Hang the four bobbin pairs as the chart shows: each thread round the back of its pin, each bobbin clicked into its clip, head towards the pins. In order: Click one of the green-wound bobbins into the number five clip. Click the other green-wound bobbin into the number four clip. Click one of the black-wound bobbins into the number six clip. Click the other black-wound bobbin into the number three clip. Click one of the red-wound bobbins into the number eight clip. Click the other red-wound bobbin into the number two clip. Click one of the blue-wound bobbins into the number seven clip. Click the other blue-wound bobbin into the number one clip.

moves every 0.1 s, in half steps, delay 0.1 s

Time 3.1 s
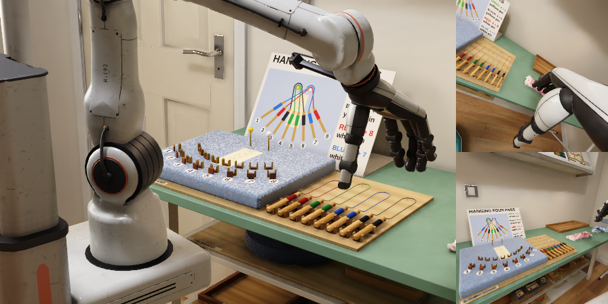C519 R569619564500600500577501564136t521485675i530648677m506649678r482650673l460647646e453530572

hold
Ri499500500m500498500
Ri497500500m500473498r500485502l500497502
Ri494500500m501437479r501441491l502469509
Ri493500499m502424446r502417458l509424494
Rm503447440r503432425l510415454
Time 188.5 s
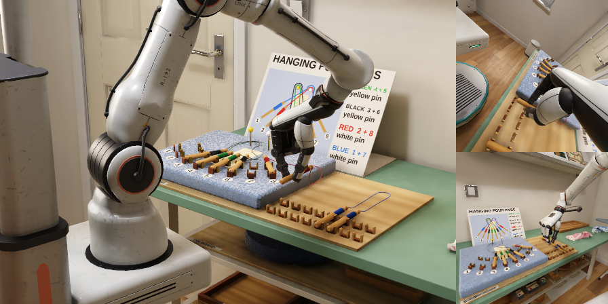C519 R539650649500600496423503564000t522551676i523580678m509564589r485561580l469559572e487539590

R496440523
R495440524500502500500
R496442526
R496444529499504502500
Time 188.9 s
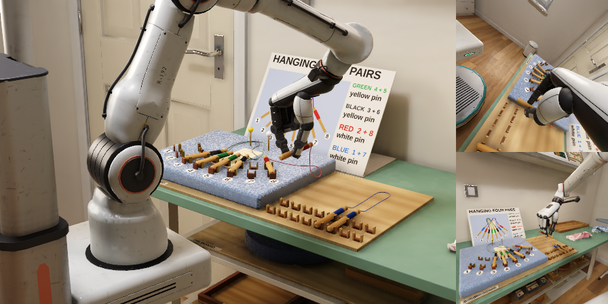C519 R538637655500600495423503564000t522551676i523580678m509564589r485561580l469559572e483537590

R497446531
R497448534500504500500
R495450536500504500500
R496450539500504500500
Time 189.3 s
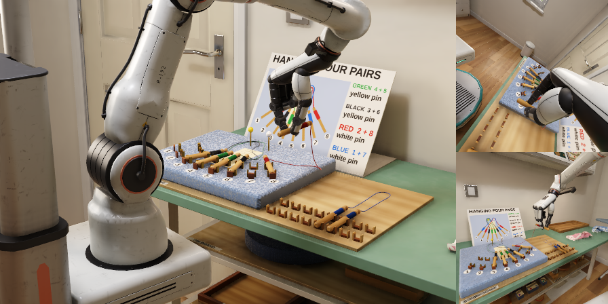C519 R538624663499600494426503567000t522551676i523580678m509564589r485561580l469559572e482537591

R493450542500504500500
R491454540501506498500
R490456542501506498500
R492460546501506498500
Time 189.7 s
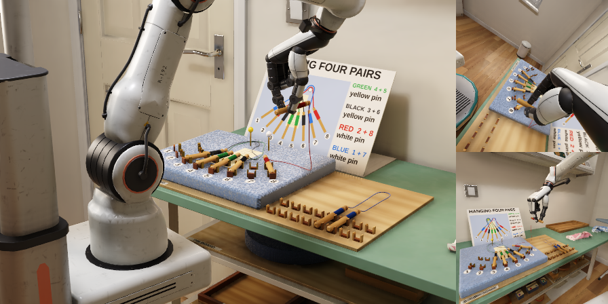C519 R536616672500600494428504569000t522551676i523580678m509564589r485561580l469559572e482538594

R492466549
R489470552502504501500
R490474555500506500500
R491476556501506498500
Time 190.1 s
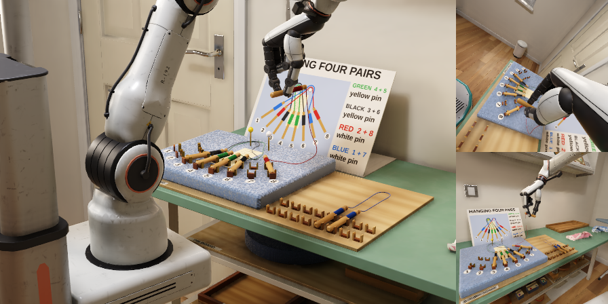C519 R534609685499600493431505572000t522551676i523580678m509564589r485561580l469559572e484540599

R490478557501504498500
R490480557501504498500
R489482559501504498500
R486482559501506498500
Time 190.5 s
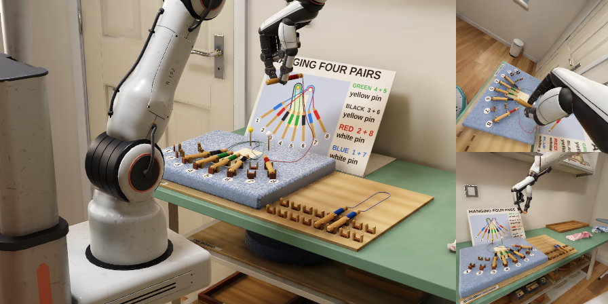C519 R532605698500600492433506574000t522551676i523580678m509564589r485561580l469559572e487544606

R486486559
R483488559504504498500
R481492558504506498500
R480496557501508498500
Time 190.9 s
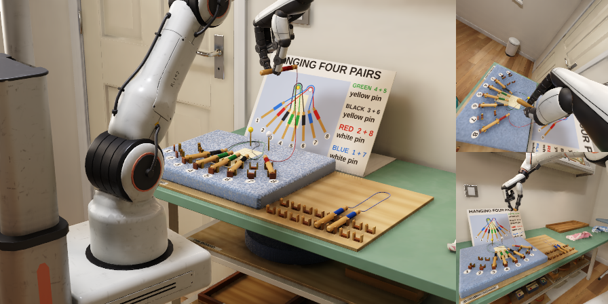C519 R529603710500600492436506577000t522551676i523580678m509564589r485561580l469559572e488549614

R480508554501506498500
R481524547501506498500
R479536540503506500500
R481544534503506500500
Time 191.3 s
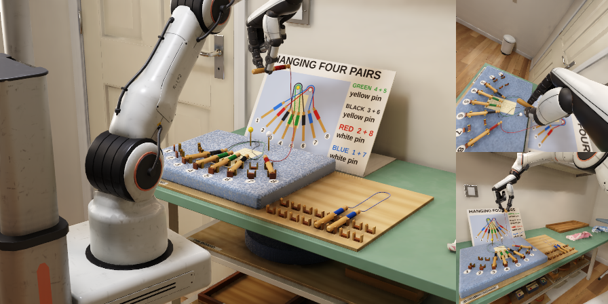C519 R524607721500600491440507579000t522551676i523580678m509564589r485561580l469559572e488553620

R482548530501506498500t503516495i502487496
R485546524503506497500
R486540517504504498500
R489526509
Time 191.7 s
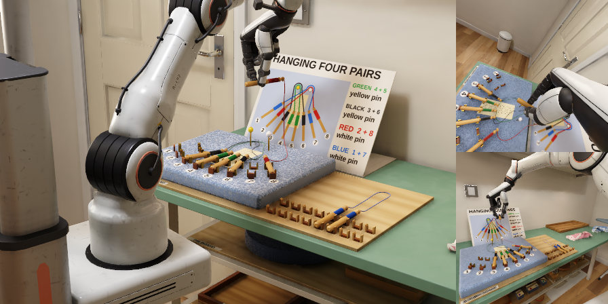C519 R520618727500600491443507582000t522552676i523581678m509564589r485561580l469559572e486553622

R495518506503502500500
hold
hold
hold
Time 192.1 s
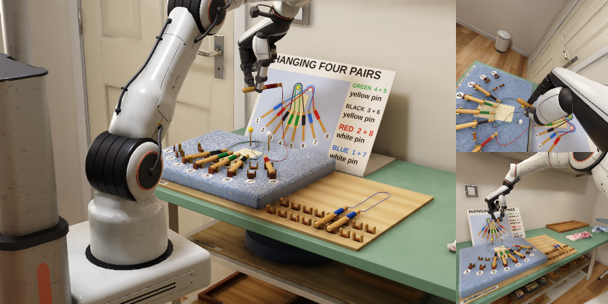C519 R520620728500600492444507582000t522552676i523581678m509564589r485561580l469559572e486553622

R498498496
hold
R500498497
hold
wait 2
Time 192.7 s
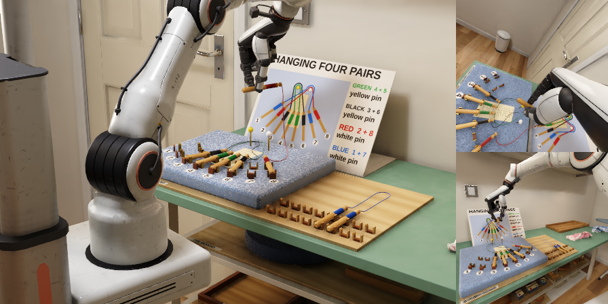C519 R520620728500600492444507582000t522552676i523581678m509564589r485561580l469559572e486553622

R494506500500502500500
R488516505500504500500
R478528510498506499500
R470534511500506500500
R464538505501508498500
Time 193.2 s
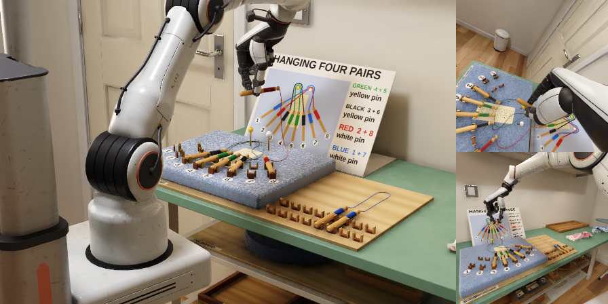C519 R516625730500600491446508584000t522552676i523581678m509564589r485561580l469559572e484552622

R462538498501508498500
R460536491501508498500
R462534486501510498500
R459530480500510500500
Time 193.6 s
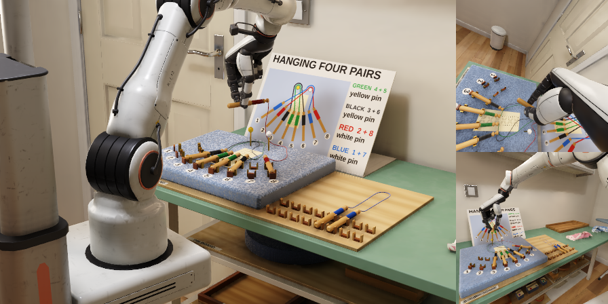C519 R508634730500600491452508587000t522552676i523581678m509564589r485561580l469559572e479548619

R457528476500510500500
R457528473500508500500
R457524476500508500500
R457524479501508498500
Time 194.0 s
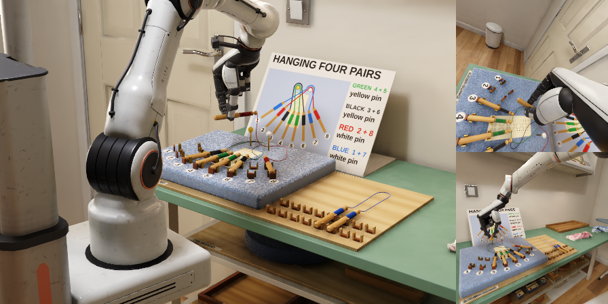C519 R498641725499600491459508591000t522552676i523581678m509564589r485561580l469559572e474543614

R453524481500508500500
R451522486500508500500
R451522492500508500500
R448524492500508500500
